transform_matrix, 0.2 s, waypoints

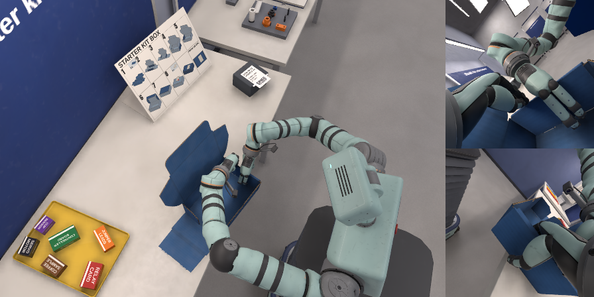R 483 -127 824, 1 4 -100, 7 100 4, 24, tips 13 21 104, 18 58 105, 3 58 105. L 534 -140 888, -3 -47 -88, 5 88 -47, 0, tips 11 -40 103, 18 -38 104, 3 -40 106. Base. Camera 321 509 2137, 19 -47 -86, -92 -38 0
right matrix: -0.998 0.067 0.009 0.483 0.067 0.997 0.039 -0.127 -0.006 0.040 -0.999 0.824; gripper: 0.024; thumb: 0.013 0.021 0.104; index: 0.018 0.058 0.105; middle: 0.003 0.058 0.105
left matrix: -0.998 0.053 -0.030 0.534 0.060 0.881 -0.469 -0.140 0.001 -0.470 -0.883 0.888; gripper: 0.000; thumb: 0.011 -0.040 0.103; index: 0.018 -0.038 0.104; middle: 0.003 -0.040 0.106
base: 0.000 0.000 0.000

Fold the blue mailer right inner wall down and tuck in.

right matrix: -0.998 0.067 0.008 0.483 0.067 0.997 0.038 -0.127 -0.005 0.039 -0.999 0.823; middle: 0.003 0.057 0.105
left matrix: -0.998 0.051 -0.030 0.535 0.059 0.882 -0.467 -0.140 0.002 -0.468 -0.884 0.887; thumb: 0.013 -0.041 0.102; index: 0.017 -0.035 0.102; middle: 0.004 -0.036 0.103
